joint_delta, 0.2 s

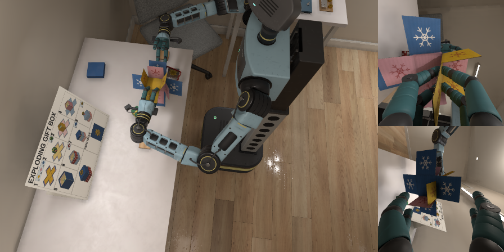R joints 30 40 -44 84 147 -64 -98, 474 -55 1009, -2 100 9, 1 -9 100, 112, tips 18 -66 131, 19 66 131, -19 66 131, -19 -66 131. L joints 30 42 -30 84 -50 78 -84, 477 121 1013, -8 -99 -15, 0 -15 99, 0, tips 19 6 128, 19 -5 128, -19 -4 130, -19 6 129. Torso joints 729. Base. Camera 270 706 2118, 2 -37 -93, -99 -12 2

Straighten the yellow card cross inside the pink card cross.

Ri500500500m500500500r500500500 Lt500483490i500529478m500535471r500467475 B500500500
